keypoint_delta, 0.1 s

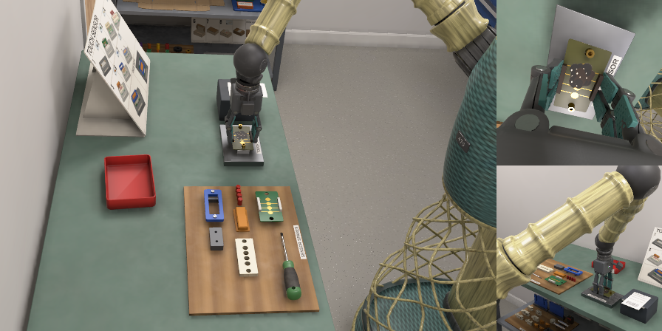R 82 1013 1380, 0 100 0, 99 0 11, 57. Base. Camera 1066, 6 63 77, 100 -10 0

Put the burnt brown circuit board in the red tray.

R496484497509500501491501499 B500500500
